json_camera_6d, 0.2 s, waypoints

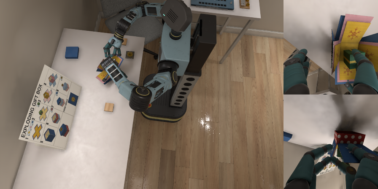R -217 -252 1390, -49 78 38, 79 58 -18, 36, tips 18 -2 129, 19 50 130, -19 6 129, -19 -6 129. L -164 -137 1350, 6 11 99, -81 -58 11, 110, tips 18 60 133, 19 -66 131, -19 -66 131, -19 73 127. Base. Camera 2118, 2 -37 -93
{"right": {"position": [-0.217, -0.252, 1.390], "rotation": [0.362, -0.219, 0.906, 0.793, 0.583, -0.176], "gripper": 0.036, "thumb": [0.018, -0.002, 0.129], "index": [0.019, 0.050, 0.130], "middle": [-0.019, 0.006, 0.129], "ring": [-0.019, -0.006, 0.129]}, "left": {"position": [-0.164, -0.137, 1.350], "rotation": [-0.588, 0.807, -0.049, -0.806, -0.580, 0.114], "gripper": 0.110, "thumb": [0.018, 0.060, 0.133], "index": [0.019, -0.066, 0.131], "middle": [-0.019, -0.066, 0.131], "ring": [-0.019, 0.073, 0.127]}, "base": [0.000, 0.000, 0.000]}

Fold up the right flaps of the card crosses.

{"right": {"position": [-0.221, -0.252, 1.385], "rotation": [0.387, -0.200, 0.900, 0.779, 0.594, -0.203], "gripper": 0.046, "thumb": [0.018, -0.002, 0.129], "index": [0.019, 0.060, 0.127], "middle": [-0.019, 0.001, 0.127], "ring": [-0.019, -0.002, 0.127]}, "left": {"position": [-0.156, -0.133, 1.363], "rotation": [-0.610, 0.790, -0.063, -0.782, -0.587, 0.212], "gripper": 0.111, "thumb": [0.016, 0.064, 0.132], "index": [0.019, -0.066, 0.131], "middle": [-0.019, -0.066, 0.131], "ring": [-0.019, 0.020, 0.135]}, "base": [0.001, 0.000, 0.000]}
